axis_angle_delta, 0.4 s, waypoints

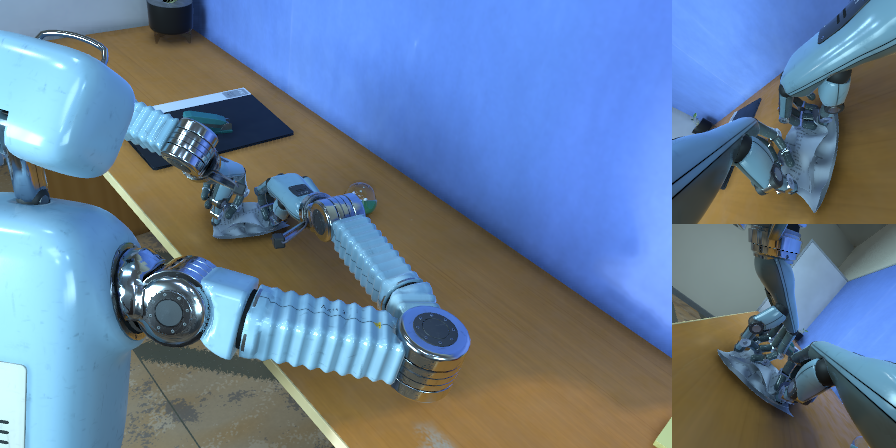R 547 -226 17, 22 16 -96, 78 56 27, 0, tips 16 83 124, 24 99 126, 6 100 127, -11 98 123, -28 100 106. L 539 -132 19, -13 16 -98, -97 19 16, 10, tips 16 -63 127, 25 -98 127, 5 -79 114, -11 -78 110, -23 -80 98. Camera -467 -413 750, 81 5 -58, 13 -99 9

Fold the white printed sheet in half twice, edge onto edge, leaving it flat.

right position: 0.0 0.0 -0.2; rotation: -0.38 0.63 -0.67 0.2; gripper: 0.0; thumb: 0.1 0.2 -0.1; index: 0.0 0.0 0.0; middle: 0.0 -0.2 -0.1; ring: 0.0 0.0 0.0; little: 0.0 0.0 0.0
left position: -0.2 0.9 -0.3; rotation: 0.71 0.70 -0.01 0.5; gripper: 0.9; thumb: 0.0 0.0 0.0; index: 0.0 0.1 0.0; middle: 0.0 -0.1 0.1; ring: 0.0 0.0 0.0; little: 0.0 0.0 0.0
